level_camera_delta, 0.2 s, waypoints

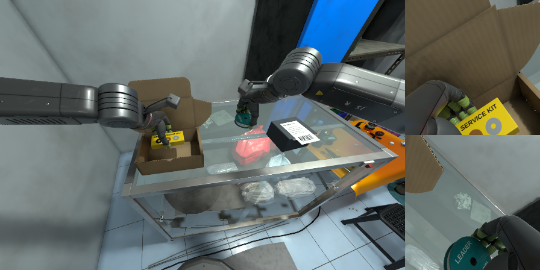R 147 300 388, 0 100 0, -27 0 96, 62, tips 15 13 124, 20 94 127, 4 87 125, -12 87 122, -28 89 109. L -129 330 335, 19 98 0, 12 -2 -99, 44, tips 15 -14 125, 20 -74 125, 4 -73 125, -13 -72 122, -28 -71 109. Base. Head 8 32. Camera 426, -2 69 72, 100 3 0

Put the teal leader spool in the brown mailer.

R497499489499498500485t500512499i500498500m500490499r500500500l500500500 L503525500500500500485t499482497i501509499m500507498r500502500l500501500 B500500500
